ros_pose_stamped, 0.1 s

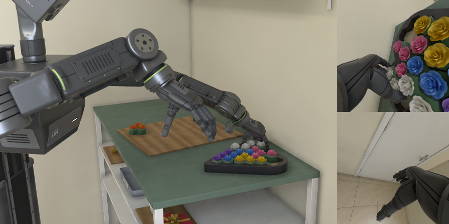R 524 -218 308, 0 0 -100, 100 0 0, 81, tips 13 -10 103, 18 89 104, 3 89 105, -11 90 102, -24 88 86. L 632 426 43, -4 40 -92, -100 -5 2, 47, tips 13 0 105, 13 -82 106, 5 -38 53, -9 -36 47, -18 -35 43. Base. Camera 699 -1039 603, -24 93 -28, 97 24 -4
right_pose: {position: {x: 0.5244, y: -0.2183, z: 0.3083}, orientation: {x: -0.707, y: -0.707, z: 0.001, w: 0.001}}
right_gripper: {position: 0.0806}
right_thumb: {thumb_x: 0.0125, thumb_y: -0.0103, thumb_z: 0.1033}
right_index: {index_x: 0.0177, index_y: 0.0890, index_z: 0.1043}
right_middle: {middle_x: 0.0033, middle_y: 0.0895, middle_z: 0.1053}
right_ring: {ring_x: -0.0105, ring_y: 0.0899, ring_z: 0.1022}
right_little: {little_x: -0.0237, little_y: 0.0878, little_z: 0.0858}
left_pose: {position: {x: 0.6325, y: 0.4265, z: 0.0425}, orientation: {x: -0.710, y: 0.674, z: 0.154, w: 0.134}}
left_gripper: {position: 0.0471}
left_thumb: {thumb_x: 0.0133, thumb_y: -0.0003, thumb_z: 0.1047}
left_index: {index_x: 0.0129, index_y: -0.0820, index_z: 0.1056}
left_middle: {middle_x: 0.0055, middle_y: -0.0379, middle_z: 0.0526}
left_ring: {ring_x: -0.0085, ring_y: -0.0363, ring_z: 0.0471}
left_little: {little_x: -0.0183, little_y: -0.0348, little_z: 0.0432}
base: {forward: 0.0000, left: 0.0000, turn_left: 0.000}

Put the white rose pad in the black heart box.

right_pose: {position: {x: 0.5246, y: -0.2182, z: 0.3082}, orientation: {x: -0.707, y: -0.707, z: 0.000, w: 0.000}}
left_pose: {position: {x: 0.6326, y: 0.4264, z: 0.0426}, orientation: {x: -0.710, y: 0.674, z: 0.154, w: 0.133}}
left_gripper: {position: 0.0492}
left_thumb: {thumb_x: 0.0123, thumb_y: 0.0017, thumb_z: 0.1047}
left_index: {index_x: 0.0129, index_y: -0.0840, index_z: 0.1056}
left_ring: {ring_x: -0.0087, ring_y: -0.0361, ring_z: 0.0467}
left_little: {little_x: -0.0179, little_y: -0.0349, little_z: 0.0433}
